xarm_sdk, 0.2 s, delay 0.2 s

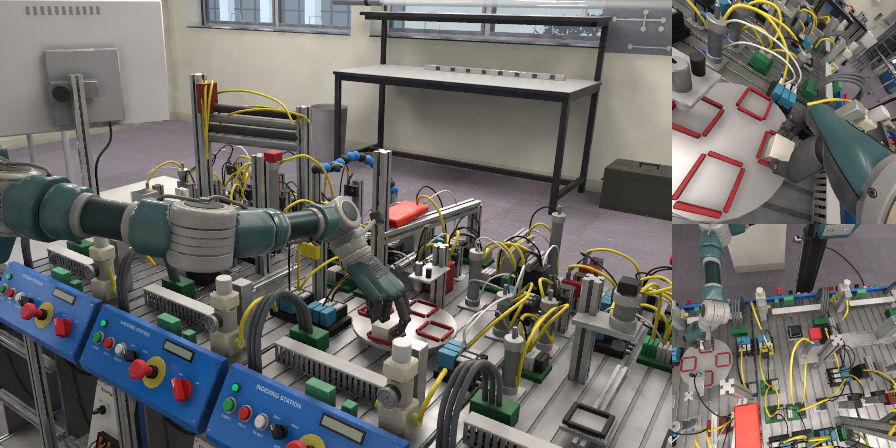R 507 -612 884, 7 -1 -100, -8 -100 0, 34, tips 15 21 124, 24 69 125, 6 71 125, -10 43 56, -22 42 51. Camera -417 -1168 1469, 76 56 -34, 59 -80 1
arm.set_servo_cartesian([507.4, -612.1, 884.0, 179.8, -4.2, -4.8])
arm.set_gripper_position(301)
arm.move_thumb(14.6, 20.9, 124.3)
arm.move_index(23.6, 69.2, 125.3)
arm.move_middle(6.2, 70.6, 125.1)
arm.move_ring(-10.3, 42.7, 56.1)
arm.move_little(-22.0, 41.8, 51.3)

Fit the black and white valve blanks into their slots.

arm.set_servo_cartesian([507.2, -613.5, 890.6, 179.9, -4.1, -4.8])
arm.set_gripper_position(367)
arm.move_thumb(14.7, 17.0, 124.3)
arm.move_index(23.6, 74.7, 125.4)
arm.move_middle(6.1, 76.3, 125.2)
arm.move_ring(-10.4, 41.5, 56.0)
arm.move_little(-21.3, 40.9, 52.1)
